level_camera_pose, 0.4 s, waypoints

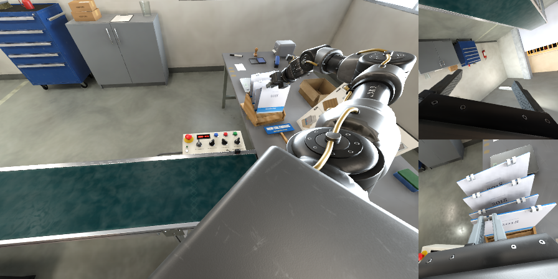R 329 471 798, -25 75 61, 96 12 25, 18. L -539 304 135, -80 22 56, -58 -52 -62, 110. Base. Head -46 49. Camera 688, 0 75 66, 100 0 0
R582618450475575561596512525018 L365576284420522556442448438110 B500500500 E500500

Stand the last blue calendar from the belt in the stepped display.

R581622448477575562596508526000
